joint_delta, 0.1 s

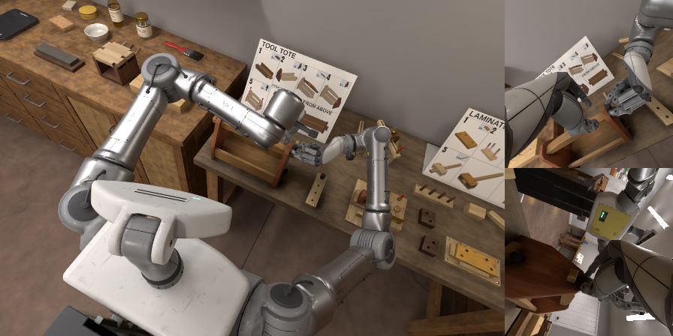R joints 53 40 -20 80 141 -102 -140, 603 -107 1060, 3 96 -27, -99 6 10, 5, tips 16 35 134, 17 65 135, 7 47 72, -11 45 64. L joints 97 32 -66 115 67 -101 99, 581 -73 1134, 0 0 -100, -100 1 0, 18, tips 15 -27 134, 17 -75 136, 7 -47 80, -11 -44 71. Torso joints 689. Base. Camera -10 -150 1815, 52 16 -84, 43 -90 10

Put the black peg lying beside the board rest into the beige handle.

R500500500500500500500497t500501499i500498499m500501500r500500499 L500500500500500500500499t500500500i500501500m500500500r500500500 B500500500
